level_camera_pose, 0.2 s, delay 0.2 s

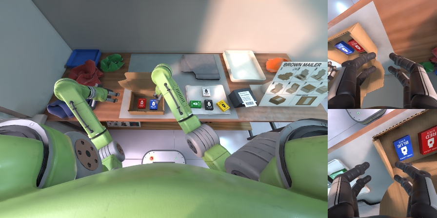R 8 615 374, 6 99 14, -92 0 40, 57, tips 18 -37 147, 18 36 146, -18 36 146, -18 -36 147. L -306 575 371, 25 85 45, -90 4 43, 29, tips 18 23 147, 18 -23 147, -18 -23 147, -18 22 147. Base. Head 0 64. Camera 725, 0 90 44, 100 0 0
R502654344506599514408500540057t500500500i500500500m500500500r500500500 L424644343525585545410504543029t500500500i500500500m500500500r500500500 B500500500 E500500

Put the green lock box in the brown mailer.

R517653342511599511423501564059i500501500m500501500r500499500 L424644343525586545410504543029i500501500m500501500
